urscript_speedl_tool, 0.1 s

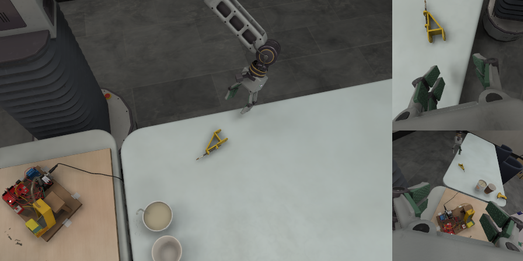R -605 647 310, 78 59 21, 29 -4 -96, 112. L 163 952 620, -34 90 -28, -67 -2 75, 74. Camera 1010, 0 89 46, 100 0 0

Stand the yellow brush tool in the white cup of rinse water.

speedl(in_tool([0.000, 0.000, 0.000, 0.00, 0.00, 0.00]), a=5) # right
rq_move(0) # right
speedl(in_tool([0.059, -0.030, 0.035, -0.03, -0.05, 0.08]), a=5) # left
rq_move(87) # left
